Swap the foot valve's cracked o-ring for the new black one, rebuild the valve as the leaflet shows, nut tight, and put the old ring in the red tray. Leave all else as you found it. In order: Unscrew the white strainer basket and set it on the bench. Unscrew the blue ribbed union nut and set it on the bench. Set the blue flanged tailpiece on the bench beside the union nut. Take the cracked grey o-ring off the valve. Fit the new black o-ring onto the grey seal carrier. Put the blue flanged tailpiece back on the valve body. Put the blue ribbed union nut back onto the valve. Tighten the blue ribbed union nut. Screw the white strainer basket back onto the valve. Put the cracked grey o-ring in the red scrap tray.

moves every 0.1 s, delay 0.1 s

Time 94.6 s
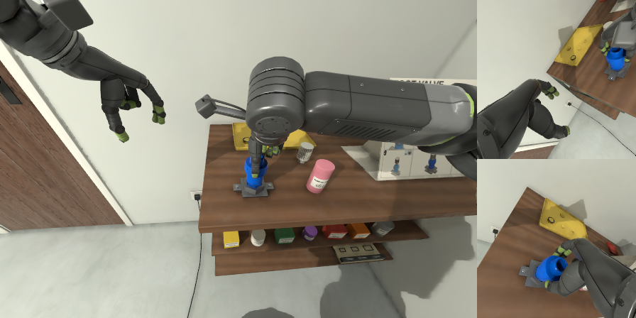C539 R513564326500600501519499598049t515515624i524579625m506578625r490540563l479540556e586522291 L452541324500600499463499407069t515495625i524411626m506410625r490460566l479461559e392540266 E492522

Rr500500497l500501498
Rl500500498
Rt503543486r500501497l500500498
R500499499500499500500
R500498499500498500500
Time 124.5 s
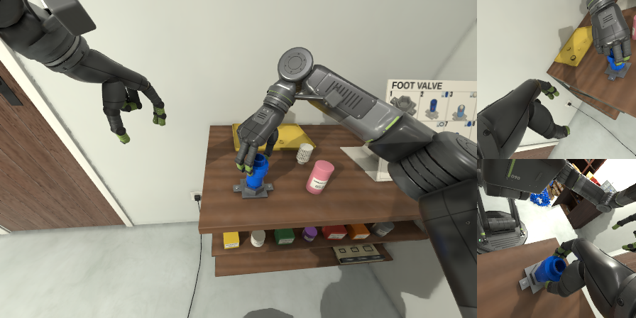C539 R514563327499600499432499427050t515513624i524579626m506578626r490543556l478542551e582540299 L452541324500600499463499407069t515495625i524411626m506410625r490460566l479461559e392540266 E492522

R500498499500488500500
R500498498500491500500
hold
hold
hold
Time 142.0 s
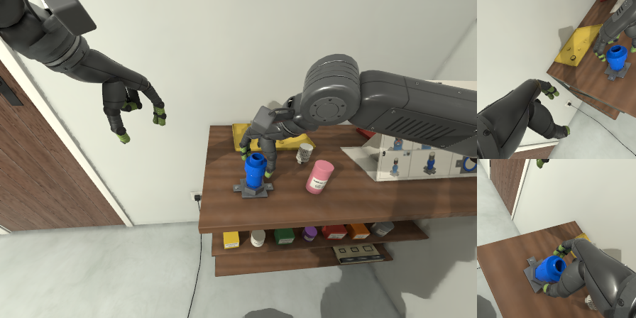C539 R513563326499600500453499588066t515506625i524587625m507588626r490540566l479539560e599521284 L452542325500600499463499407069t515495625i524411626m506410625r490460566l479461559e392540266 E492522

R500500499500540500500e470479506
R500499500500538500500
R500498500500536500500
R500498498500534500500e468485505
R500499498500531499500
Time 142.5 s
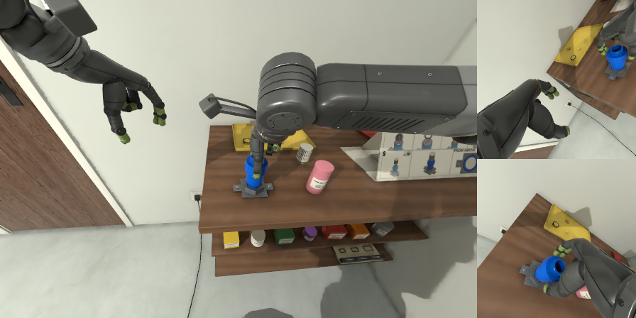C539 R513562326499600501518499598066t515506625i524587625m507588626r490540566l479539560e585512286 L452541325500600499463499407069t515495625i524411626m506410625r490460566l479461559e392540266 E492522

R500499498500528499500
R500499499500521500500
R500499499500511500500
R501499499500504500500
R501499499
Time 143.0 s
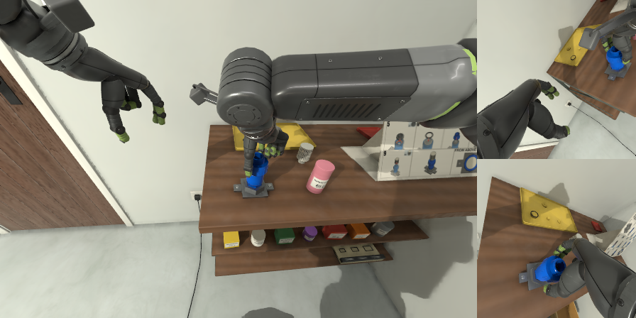C539 R512562326500600501551499586066t515506625i524587625m507588626r490540566l479539560e576509288 L452541324500600499463499407069t515495625i524411626m506410625r490460566l479461559e392540266 E492522

hold
Rt500501500i500498500m500498500
Rt501502500
R501499500t501509500i499495500m500495499r500500498l500500499
Rt501500500i500499500m500499500r500499500l501500500
Rt500507500i500496500m500495499r500500499l500500499
Rt500501500i500498500m500498500r500500501l500500501
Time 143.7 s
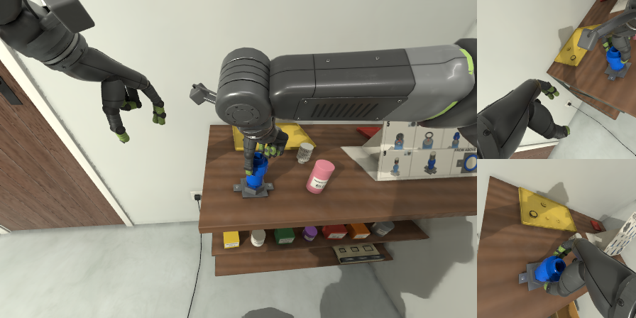C539 R512562326500600501552499586056t515512625i524582625m507583625r490540565l479539559e576509288 L452541324500600499463499407069t515495625i524411626m506410625r490460566l479461559e392540266 E492522

Rt500504500i500495500m500495500
Rt500499500i500495500m500495500
Ri500499500
Rt500507500i500498500m500498500l500500499
Rt501516498i499495499m500496499r500500497l501500497
Rt501523496i499491499m499493498
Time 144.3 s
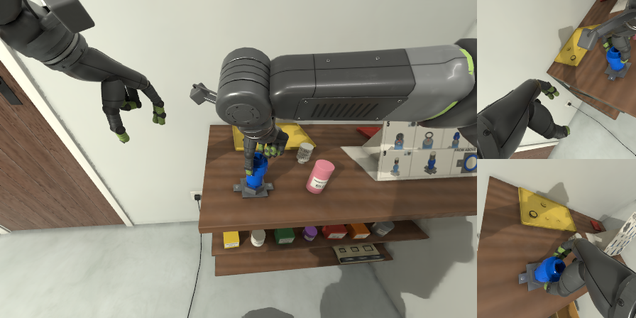C539 R512562326500600501552499586052t515512625i524580625m507580625r490540566l478539560e576509288 L452541324500600499463499407069t515495625i524411626m506410625r490460566l479461559e392540266 E492522

Rm499491498r500500497
Rt501521496i499488498m500489497r500500497l501500497
Rr500500497
Ri499488499r500500497
Rm500489498r500500497l500500498
R501498499500498500500
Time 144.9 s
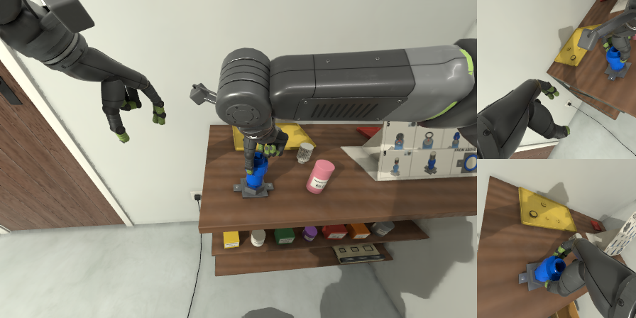C539 R512562326500600501552499586050t515515624i524580625m507580625r490540560l480539555e576509288 L452541324500600499463499407069t515495625i524411626m506410625r490460566l479461559e392540266 E492522

R500498499500494500500
R500498499500490500500r500501498l500501498
R501499499500488500500
R501499499500487500500e512502497
R500499499500486500500r499501499l500501499
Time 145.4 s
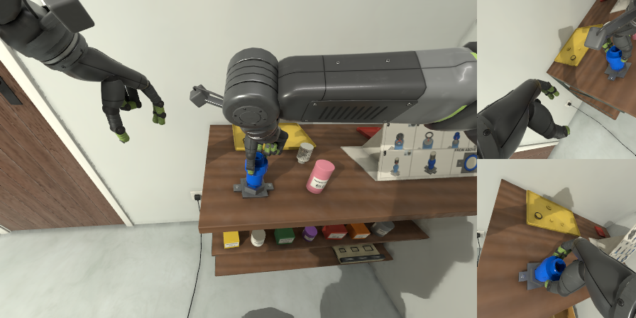C539 R512562326500600501539499592050t516515624i524580626m506580625r491541557l479540552e580510287 L452541324500600499462499407069t515495625i524411626m506410625r490460566l479461559e392540266 E492522

R500499499500486500500
R500498499500485501500
R500498499500484501500r500501499l500501500
R500499499500484500500
R500499499500483500500
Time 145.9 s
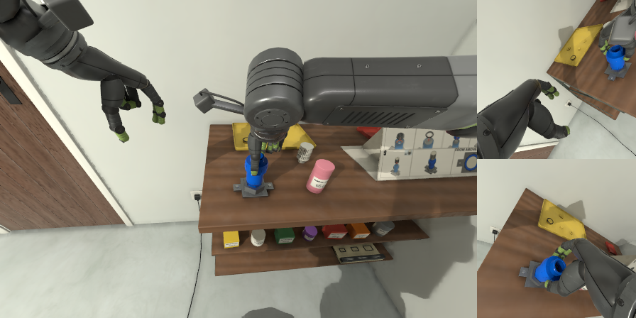C539 R512562326500600501514499599050t516515624i524580626m506580625r490542556l478541551e587513286 L452541324500600499462499407069t515495625i524411626m506410625r490460566l479461559e392539266 E492522

R501499499500483500500
R501499500500482500500e515507497
R501499500500482500500
R501499499500482501500
R501499499500481501500
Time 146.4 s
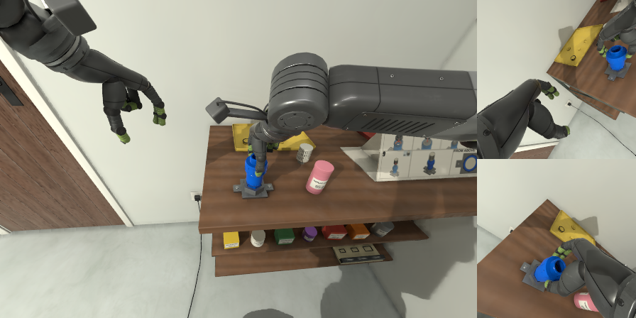C539 R513563327500600501484499599050t516514624i524579626m506579625r490542556l478542551e595518285 L452542325500600499463499407069t515495625i524411626m506410625r490460566l479461559e392540267 E492522

R500499499500481500500
R500499499500480500500
R500499499500480500500
R501499499500480500500
R500499499500480500500e509509498
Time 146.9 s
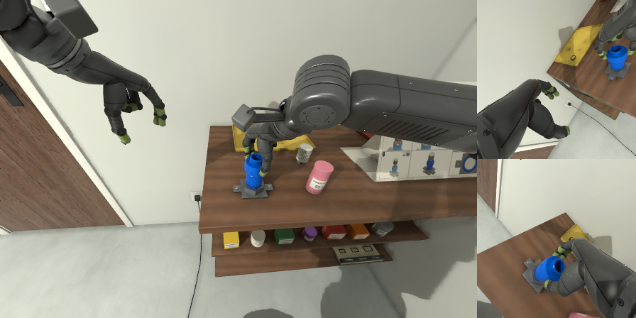C539 R513563327500600501452499588050t516514624i524579626m506579625r490542556l478542551e601524284 L452542325500600499463499407069t515495625i524411626m506410625r490460566l479461559e392540266 E492522

R500499499500479500500
R500498499500480500500
R500499499500479500500
R500499499500479500500
R501499499500479500500
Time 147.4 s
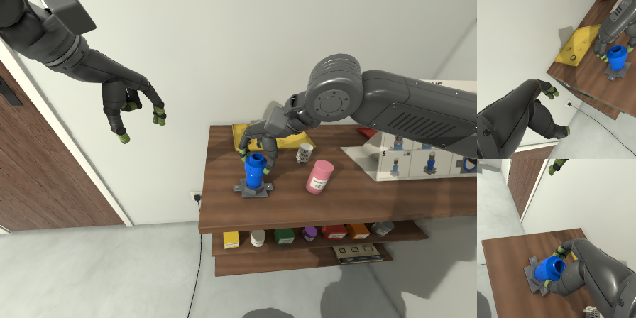C539 R514562326499600501424499565050t516514624i524579626m506579625r490542556l478542551e604528284 L452541325500600499463499407069t515495625i524411626m506410625r490460566l479461559e392540266 E492522

R501499499500479500500t499521497r500501500
R501499499500479500500
R500499499500479500500
R500499499500479500500e495507506
R500499499500479500500
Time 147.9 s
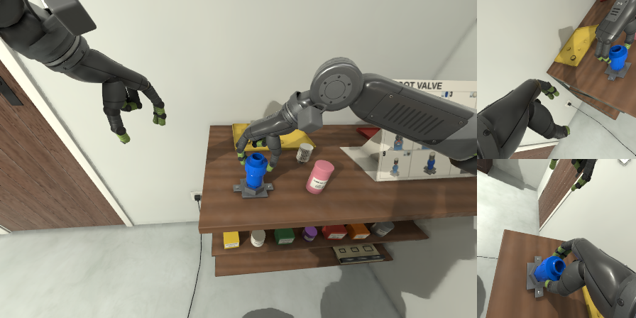C539 R514562327499600500406499533050t515514625i524579626m506579625r490543556l478542551e603534287 L452541325500600499463499407069t515495625i524411626m506410625r490460566l479461559e392540266 E492522

R500499499500480500500
R500499499500480500500
R501498499500479500500
R501498498500480500500
R500499498500480500500
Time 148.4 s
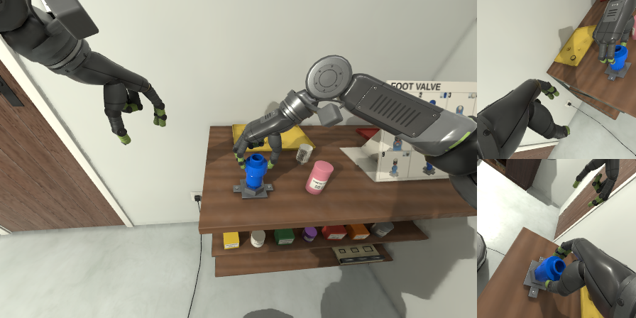C539 R514563327499600500400499498050t515514625i524579626m506580625r490543556l478542551e599538291 L452542325500600499463499407069t515495625i524411626m506410625r490460566l479461559e392540266 E492522

R500498498500481500500t502521496e487502509
R500498499500481500500
R500498499500481500500
R500498499500482500500
R500498498500483500500
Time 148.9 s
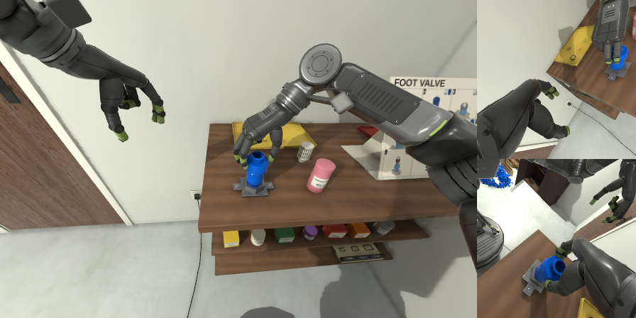C539 R514561326499600499406499466050t515514625i524579626m506579625r490543556l478542551e593538293 L452540324500600499463499407069t515495625i524411626m506410625r490460566l479461559e392539266 E492522

R500498498500483499500
R500498499500483499500e483498507
R500498499500484500500
R500498499500485500500
R500498499500485500500
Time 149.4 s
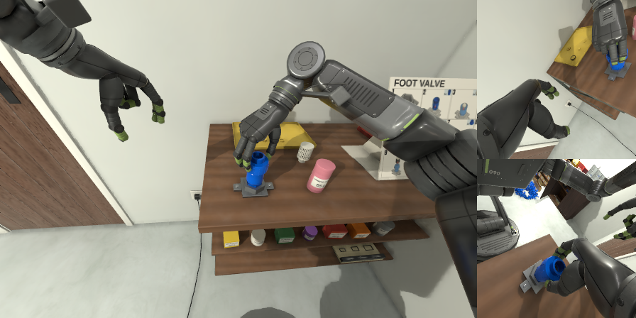C539 R514561327499600499420499440050t515514625i524579626m506579625r490543556l478542551e586538297 L452540324500600499462499407069t515495625i524411626m506410625r490460566l479461559e392539266 E492522

R500498499500486500500
R500498499500487500500
R500498499500487500500
R500498498500488500500
R500498498500491500500
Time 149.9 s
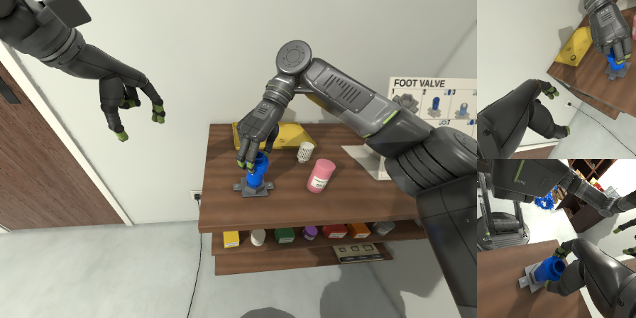C539 R514561327499600499436498423050t516514625i524579626m506579625r490543556l478542551e579538299 L452540324500600499463499407069t515495625i524411626m506410625r490460566l479461559e392539266 E492522

R500498498500495500500
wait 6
Rt500512499i499494499m500495499
Rt500501500i500499500m500499500
Rt500499500i500501500m500501500
Rt500499500i500502500m500502500
Rt500499500i500502500m500502500
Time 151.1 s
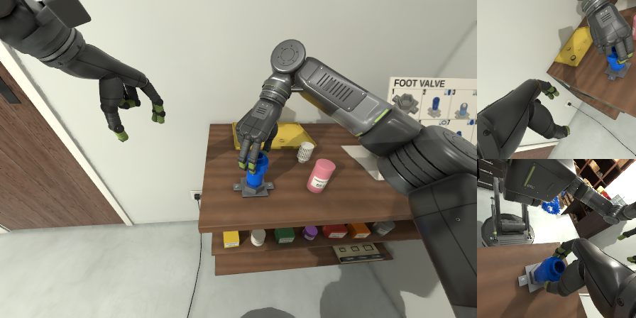C539 R514561327500600499441499419053t516512625i524580626m506580625r490543556l478542551e578538299 L452540324500600499462499407069t515495625i524411626m506410625r490460566l479461559e392539266 E492522

Rt500498500i500503500m500503500
Rt500493500i500506500m500507500r500498502l500499502
Rt500495500m500506500r500499504l500499503
Rr500497505l501497504
Rm500501500r500499506l501499505
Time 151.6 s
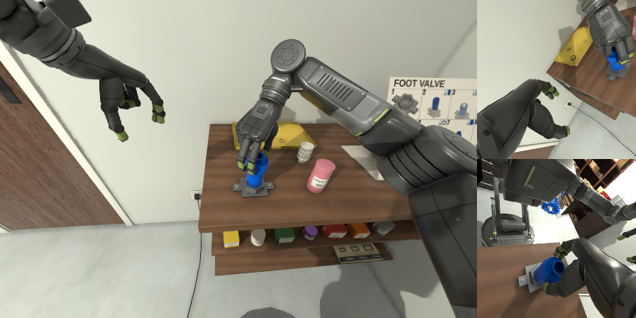C539 R514561327499600498441498419066t515506625i524586626m506587625r490541559l478541553e578538300 L452540324500600499463499407069t515495625i524411626m506410625r490460566l479461559e392539266 E492522

Rl500500503
Rr500501503l500500503
Rr500500502
Rr500500502
Rl500500501
R500499499501501500500
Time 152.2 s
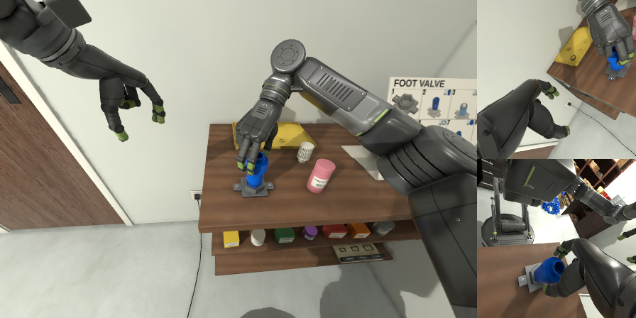C539 R514561327499600498441498419066t515506625i524587626m506588625r490540566l479539559e578538300 L452540324500600499462499407069t515495625i524411626m506410625r490460566l479461559e392539266 E492522

R500499499501509500500e507497497
R501499499500518500500
R502499498500526500500
R501500498500530500500
R501499499500533500500e528498488
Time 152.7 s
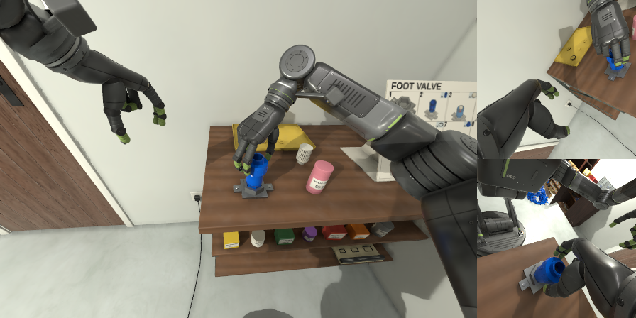C539 R514562327500600499418499442066t515506625i524587626m506588625r490541566l478539559e586539297 L452542325500600499462499407069t515495625i524411626m506410625r490460566l479461559e392540266 E492522

R501498499500535500500
R501498499500537501500
R500499499500539501500e527492483
R500499499500540500500
R500499499501541500500
